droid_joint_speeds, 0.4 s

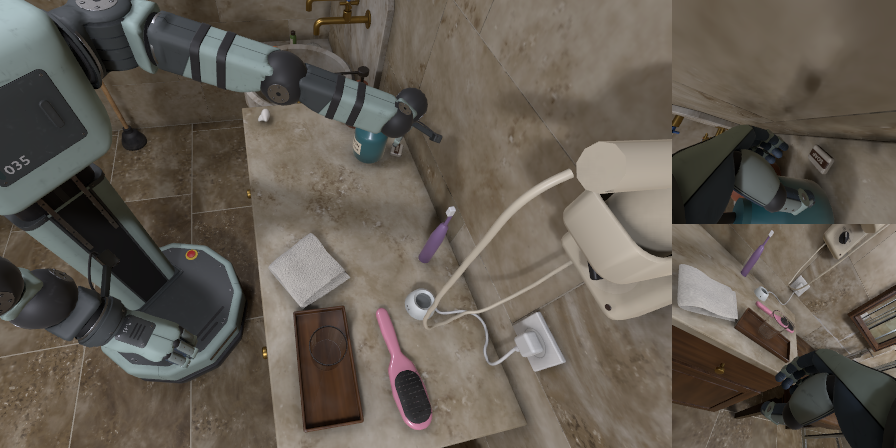R joints 102 39 74 131 62 36 -24, 443 -91 144, 5 2 -100, 94 34 6, 29, tips 12 19 105, 18 60 105, 3 60 105, -11 61 102. L joints 86 26 1 19 62 -44 20, 499 610 96, -14 1 -99, 21 -98 -4, 57, tips 13 -5 104, 18 -74 105, 3 -74 105, -11 -75 102. Torso joints 774. Camera 698 -86 737, -24 48 -84, 84 54 7

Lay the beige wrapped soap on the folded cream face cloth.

[0.00, 0.00, 0.01, 0.00, 0.01, 0.00, 0.00, 0.64, 0.000, 0.000, 0.000, 0.000, 0.000, 0.000, 0.000, 0.000, 0.000, 0.000, 0.000, 0.000, 0.00, 0.00, -0.03, -0.01, -0.01, -0.03, 0.01, 0.29, 0.000, 0.000, 0.000, 0.000, 0.000, 0.000, 0.000, 0.000, 0.000, 0.000, 0.000, 0.000, -0.091]
